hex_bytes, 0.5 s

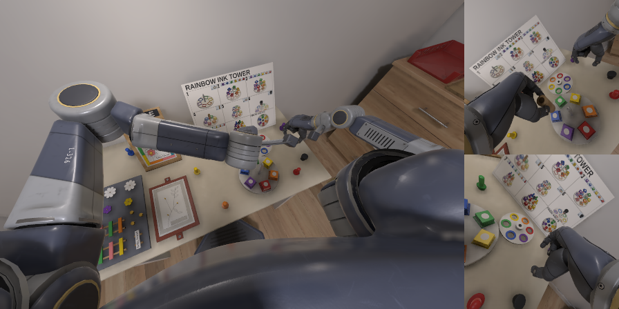R 259 554 408, 0 100 0, -65 0 76, 30, tips 15 15 124, 15 78 125, 6 43 74, -10 40 66, -21 39 59. L 74 459 285, 20 98 4, 4 3 -100, 10, tips 15 -28 124, 15 -62 126, 7 -45 63, -10 -43 56, -22 -42 51. Base. Head -15 60. Camera 663, 0 87 50, 100 0 0

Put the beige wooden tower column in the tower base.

800800800800800800AE98008008008008008008008008008008008008008008009AE898974800800800FFF800800800800800800800800800800800800800800800800800800800800
